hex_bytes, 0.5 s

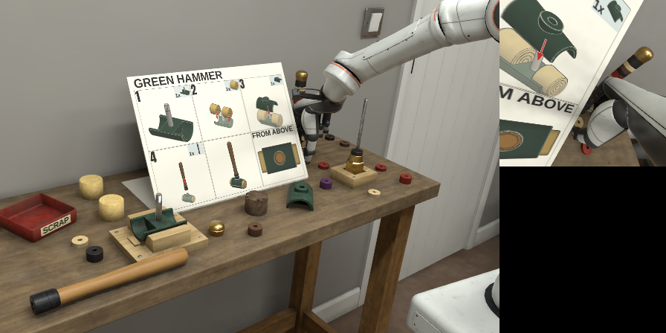R 183 530 1318, -1 100 3, -27 -4 96, 20, tips 21 37 177, 22 96 178, 9 62 105, -14 57 94, -31 56 85. Base. Camera 561, 3 41 91, 100 -7 0

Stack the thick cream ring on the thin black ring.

7F7800821800800800DA1800800800800800800800800800800800800800800800800800800
